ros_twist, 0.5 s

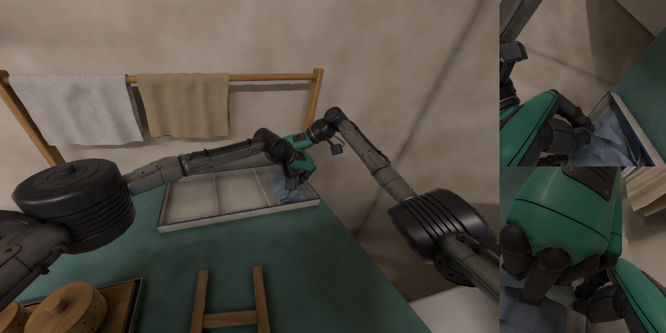R 682 -198 76, 28 5 -96, 10 99 8, 0, tips 14 38 125, 24 48 125, 6 49 125, -10 43 58, -22 41 52. L 591 -210 76, 39 -6 -92, -13 98 -12, 0, tips 13 -40 125, 25 -49 125, 6 -53 125, -10 -43 56, -22 -42 51. Base. Head -6 26. Camera 149 -9 424, 83 -9 -55, -10 -100 1

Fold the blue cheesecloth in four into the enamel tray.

right_twist: {linear: {x: 0.005, y: -0.044, z: -0.042}, angular: {x: 0.03, y: 0.00, z: -0.02}}
right_gripper: {position: 0.000}
right_thumb: {thumb_x: 0.000, thumb_y: 0.000, thumb_z: 0.000}
right_index: {index_x: 0.000, index_y: 0.000, index_z: 0.000}
right_middle: {middle_x: 0.000, middle_y: 0.000, middle_z: 0.000}
right_ring: {ring_x: 0.000, ring_y: 0.000, ring_z: 0.000}
right_little: {little_x: 0.000, little_y: 0.000, little_z: 0.000}
left_twist: {linear: {x: 0.005, y: -0.044, z: -0.043}, angular: {x: 0.03, y: 0.00, z: 0.00}}
left_gripper: {position: 0.001}
left_thumb: {thumb_x: 0.000, thumb_y: 0.000, thumb_z: 0.000}
left_index: {index_x: 0.000, index_y: 0.000, index_z: 0.000}
left_middle: {middle_x: 0.000, middle_y: 0.000, middle_z: 0.000}
left_ring: {ring_x: 0.000, ring_y: 0.000, ring_z: 0.000}
left_little: {little_x: 0.000, little_y: 0.000, little_z: 0.000}
cmd_vel: {linear: {x: 0.000, y: 0.000}, angular: {z: 0.000}}
head: {pan: 0.00, tilt: 0.00}
